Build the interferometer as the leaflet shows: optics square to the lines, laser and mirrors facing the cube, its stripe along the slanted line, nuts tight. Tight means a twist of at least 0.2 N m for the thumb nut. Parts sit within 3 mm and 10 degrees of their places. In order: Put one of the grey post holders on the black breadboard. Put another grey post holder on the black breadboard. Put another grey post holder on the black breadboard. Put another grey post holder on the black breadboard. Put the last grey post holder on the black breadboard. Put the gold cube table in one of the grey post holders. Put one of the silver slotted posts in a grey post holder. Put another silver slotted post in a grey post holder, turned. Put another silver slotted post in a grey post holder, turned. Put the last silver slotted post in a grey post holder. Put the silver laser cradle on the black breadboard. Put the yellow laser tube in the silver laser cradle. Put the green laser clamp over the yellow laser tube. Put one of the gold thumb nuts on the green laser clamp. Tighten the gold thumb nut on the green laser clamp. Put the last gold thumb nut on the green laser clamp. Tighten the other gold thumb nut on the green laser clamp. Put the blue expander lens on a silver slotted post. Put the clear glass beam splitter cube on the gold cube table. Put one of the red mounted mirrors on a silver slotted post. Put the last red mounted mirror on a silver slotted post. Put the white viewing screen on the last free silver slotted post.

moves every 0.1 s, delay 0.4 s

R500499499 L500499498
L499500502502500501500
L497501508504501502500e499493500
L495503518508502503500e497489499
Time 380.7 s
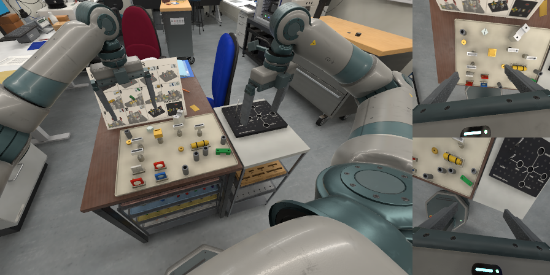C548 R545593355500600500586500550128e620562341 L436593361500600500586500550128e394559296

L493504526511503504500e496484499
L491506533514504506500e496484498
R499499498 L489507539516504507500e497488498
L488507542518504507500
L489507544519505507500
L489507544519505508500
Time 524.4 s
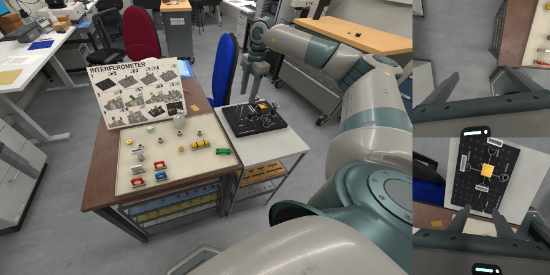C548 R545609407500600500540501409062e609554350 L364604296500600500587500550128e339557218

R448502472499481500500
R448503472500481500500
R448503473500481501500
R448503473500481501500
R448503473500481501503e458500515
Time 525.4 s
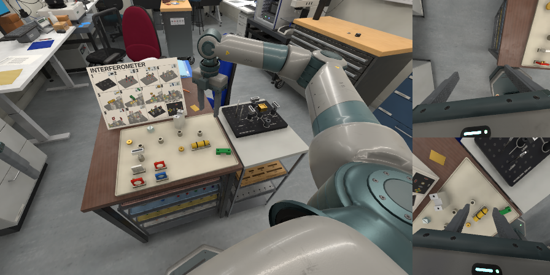C548 R500612384500600500582500443065e584556363 L364604296500600500587500550128e339557218

R448504473499481501500
R449504473500481500500
R449504473500482500500
R449504473500482500500
R449504473500481501500
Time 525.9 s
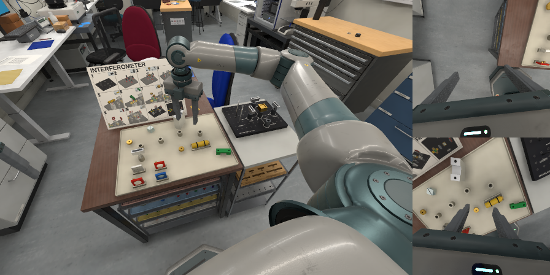C548 R475614372500600500596500471065e560557368 L364604296500600500587500550128e339557218

R449504474500481501500
R449504474500481501500
R449503474500481500500
R450504474500481500500
R456508477501483501500
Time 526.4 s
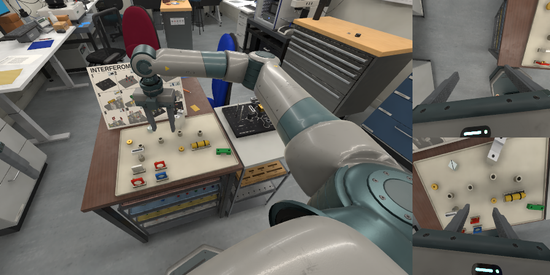C548 R455616362501600500600499496065e541558369 L364604296500600500587500550128e340557218

R464514482501486501500
R478522489
R489527494500496501500
R497526498
R500521499
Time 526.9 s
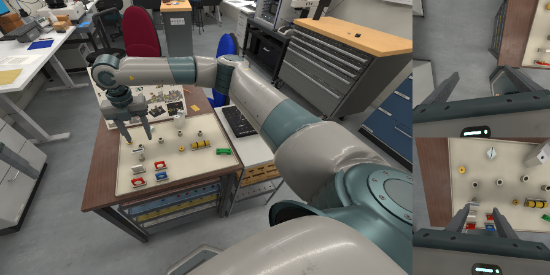C548 R434619351501600500597499523065e519559365 L364604296500600500587500550128e340557218

R501512500
hold
hold
hold
hold
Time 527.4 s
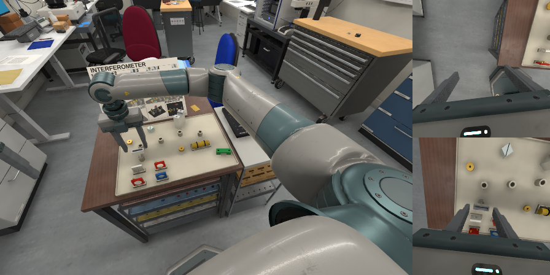C548 R429629349500600500596500528065e513564362 L364604296500600500587500550128e340557218

hold
R502499500
hold
hold
R502499500
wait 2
R501503500
R500507501
R500512501
R500514500
R500513500
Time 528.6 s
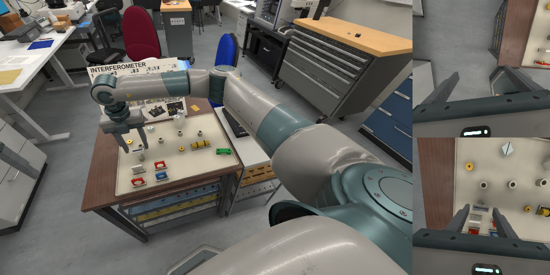C548 R429630349500600500596500528065e514566362 L364604296500600500587500550128e340557218

R500510500
R501506500
hold
hold
hold
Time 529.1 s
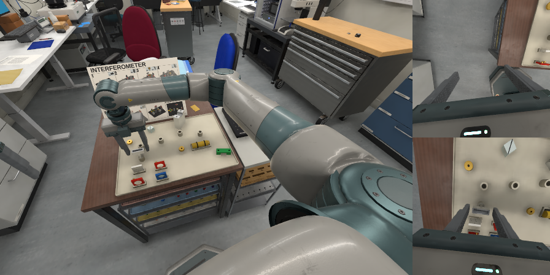C548 R429635350500600500596500528065e514568362 L364604296500600500587500550128e340557218

R501499499500500500460
R501499499500500500460
R501499499500500500460
R501498500500500500490
R501498500500500500490
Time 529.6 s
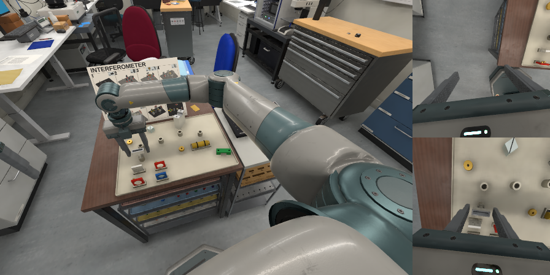C548 R429637350500600500596500528065e514569362 L364604296500600500587500550128e340557218

R501499500500500500490
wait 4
R501491499
R501482499
R501468500
R502459500
R504453501
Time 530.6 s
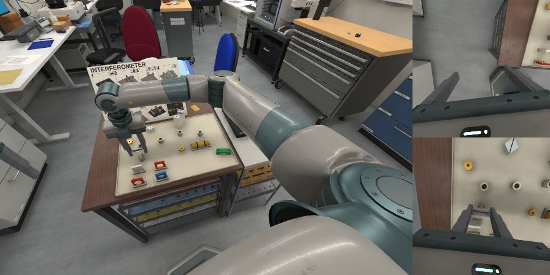C548 R429637350501600500596499528048e513569362 L364604296500600500587500550128e340557218

R510455502
R522464506
R536476509
R548488513
R554494515
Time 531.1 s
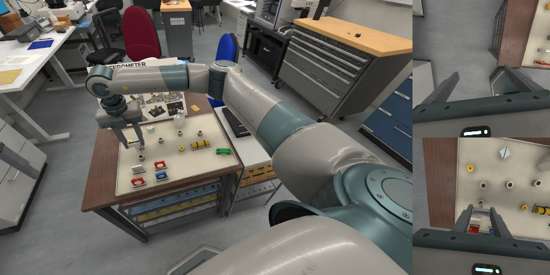C548 R429622350500600500596500528048e513562363 L364604296500600500587500550128e340557218

R557498516
R557498515
R557498515
R557497515
R557498515e555498500
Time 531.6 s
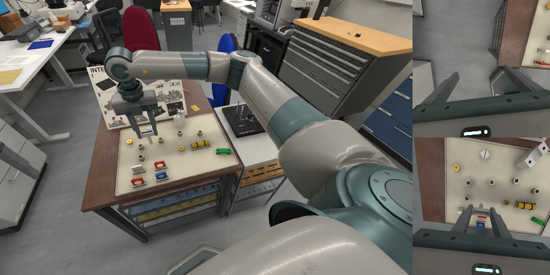C548 R446614355500600500596500528048e528557367 L364604296500600500587500550128e340557218

R557498515e555498498
R556498515e555497495
R556498516 Le500503503
R556496516e553498490
R556498516 Le500504503
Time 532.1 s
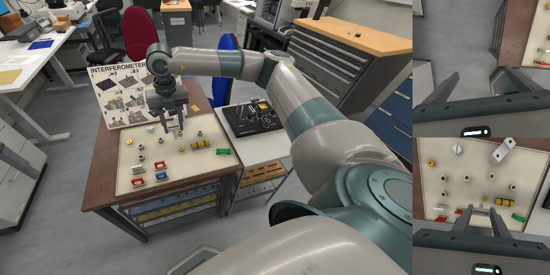C548 R470614361500600500596500528048e552557369 L364604296500600500587500550128e340557217

R556497516e551497486
R556499516e550499484
R556497516e549495482
R556498516e547497480
R556498515e547497478
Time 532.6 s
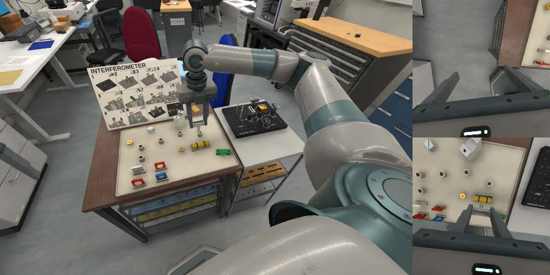C548 R494614368500600500596500528048e576557365 L364605296500600500587500550128e339557217

R556498515
R556499515
R556499516
R556498516
R556498517
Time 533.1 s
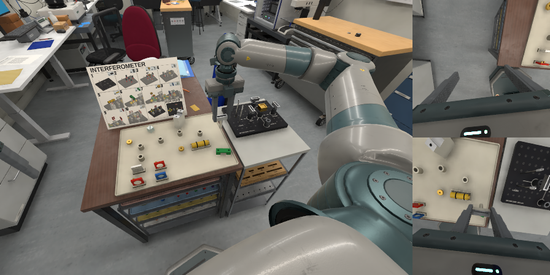C548 R517612376500600500596500529048e598555357 L364603296500600500587500550128e339557217

R555497518
R554497520
R553498522500501500500
R552499523
R552499524
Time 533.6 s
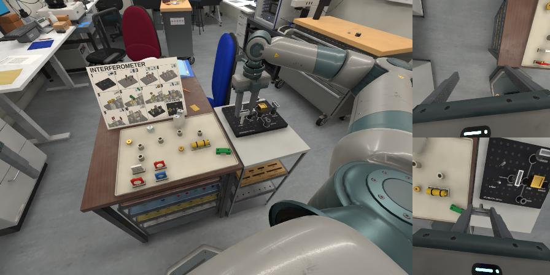C548 R541612383500600500596500529048e616554346 L364603296500600500587500550128e339557218

R551499524501501499500
R548501522501502499500
R541506519
R529514513
R516521507
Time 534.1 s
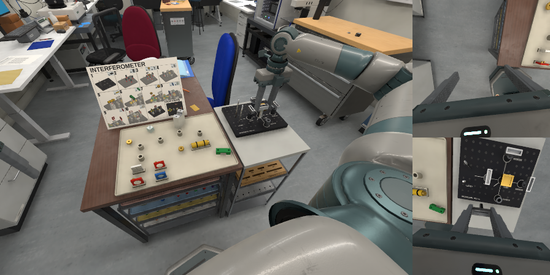C548 R564612393499600499596501528048e626554336 L364603296500600500587500550128e339557218

R506522502
R501519500e501500500
R500511499
hold
hold
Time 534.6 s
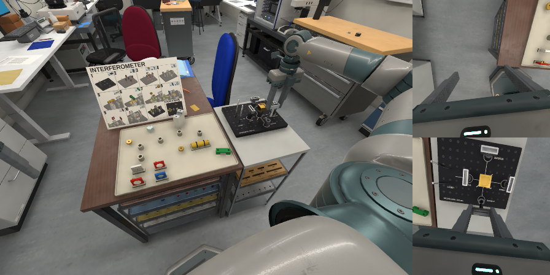C548 R578619400500600500596500526048e630555332 L364603296500600500587500550128e339557218

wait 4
R498498498
hold
hold
R499498499
hold
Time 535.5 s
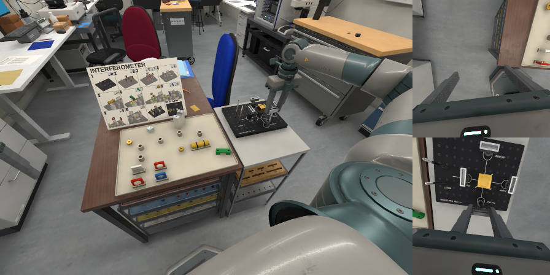C548 R578622400500600500596500526048e630555332 L364604296500600500587500550128e339557218

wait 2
R500499500
R500501500
R500502501
R499503501
R499504500
R499505499
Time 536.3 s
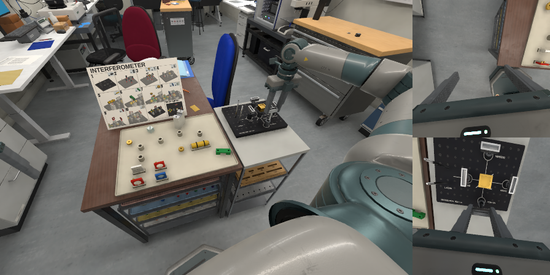C548 R577622400500600500596500526048e630555332 L364604296500600500587500550128e339557218

R500505499
R500505499
R500505499
R499505499
R499505498
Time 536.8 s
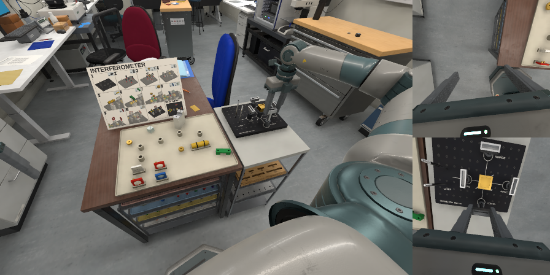C548 R577624400500600500597500526048e629555333 L364604296500600500587500550128e339557218

R500505498
R500505498
R500505499
R500505499
R500506499
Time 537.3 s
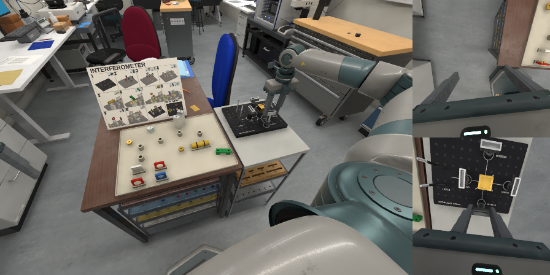C548 R577627400500600500596500526048e629556333 L364604296500600500587500550128e339557218

R500506499
R500505499
R500504499
R500504499
R500503499
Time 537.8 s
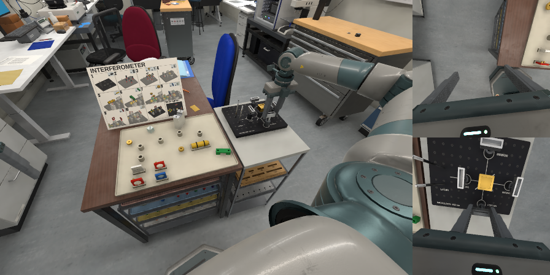C548 R577630400500600500596500526048e629556333 L364604296500600500587500550128e339557218

R499502499
R499501499
hold
R500500499
hold
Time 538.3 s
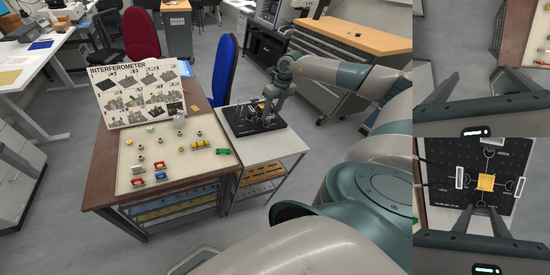C548 R577633400500600500596500526048e629557333 L364604296500600500587500550128e339557218

hold
hold
R500498499500500500514
hold
hold
hold
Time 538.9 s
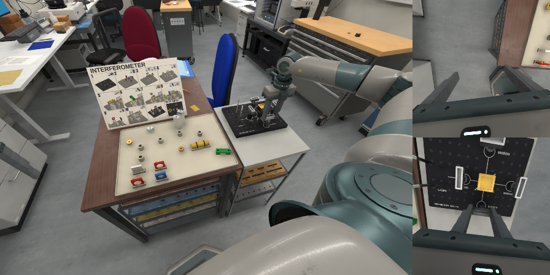C548 R577634400500600500596500526048e629557333 L364604296500600500587500550128e339557218

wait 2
R500491499
R499482499
R498470498
R494464496
R483466491
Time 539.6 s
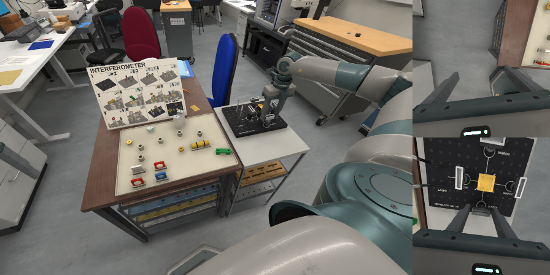C548 R577633400500600500596500526062e629557333 L364604296500600500587500550128e339557218

R471474485
R459483480
R452490476
R449493474500500500500e483500518
R447495474e480499520
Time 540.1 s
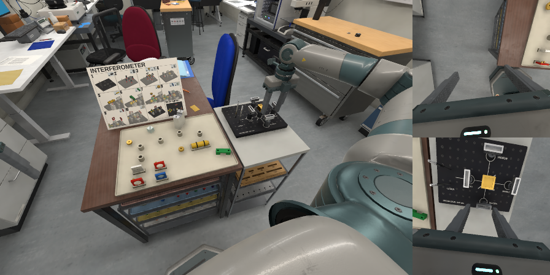C548 R574621399500600500597500526062e629555333 L364604296500600500587500550128e339557218

R446495479500501500500
R445496486500503500497
R444498497500507501500
R443499505500510501500
R443499510500511501500
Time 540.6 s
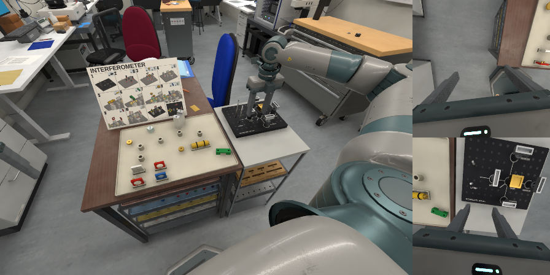C548 R551618388501600501597499526062e621555341 L364604296500600500587500550128e339557218

R443499512500512500497
R443499512500512500500
R443499512500512500500
R443498512500512501500
R443498512501512501496
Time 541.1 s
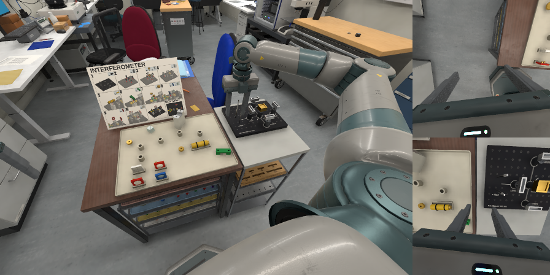C548 R529617390500600500599499515056e608556351 L364604296500600500587500550128e339557218

R443498512501512501500e444497519
R443498512501512500500e443498516
R443498513501512500500e440499514
R442499512501512501496e440501511
R443500512501511501500e441500508
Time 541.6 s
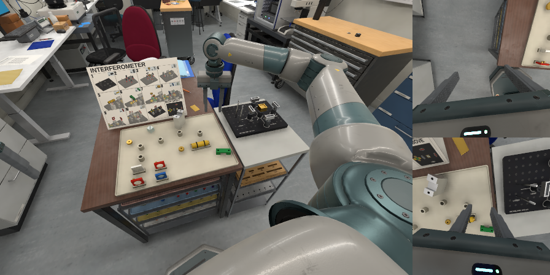C548 R505617395500600499600499496052e585558362 L364604296500600500587500550128e339557217

R444499512501511501500
R449502511501511500500
R456506509501510500500
R470515506501507500500
R483522504
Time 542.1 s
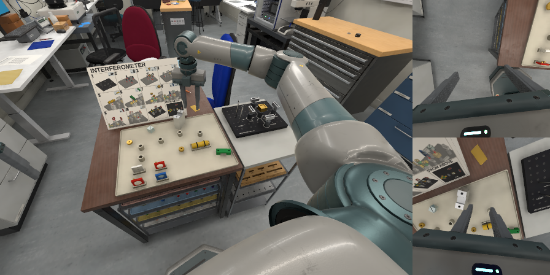C548 R477617402500600499597499477048e556557369 L364604296500600500587500550128e339557217

R495524502
R499520501
R501512500
hold
hold
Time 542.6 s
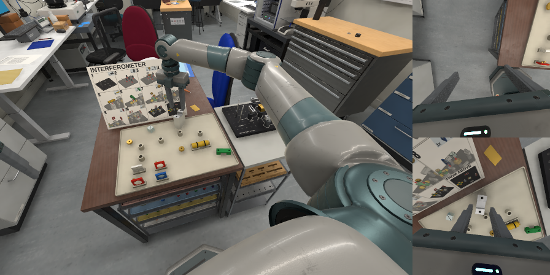C548 R465622405501600500595499468048e543558369 L364604296500600500587500550128e340557217

R501499499500500501500
hold
hold
hold
hold
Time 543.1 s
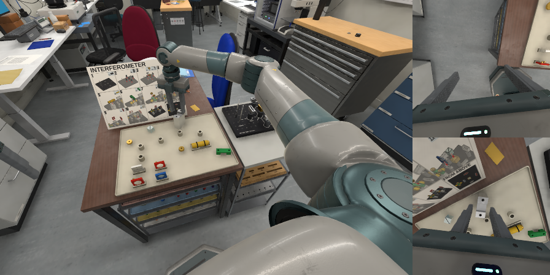C548 R465627405501600500595499468048e542561368 L364604296500600500587500550128e340557217

R501500500
R502500500
hold
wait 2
R501503500
R501508500500501500500
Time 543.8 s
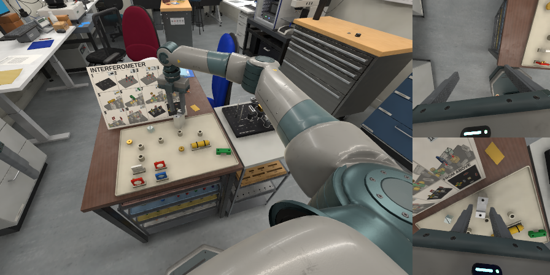C548 R465627405500600500595500468048e543561368 L364604296500600500587500550128e340557217

R502515500
R502519500
R501521500
R501520500
R500516499
R501511499
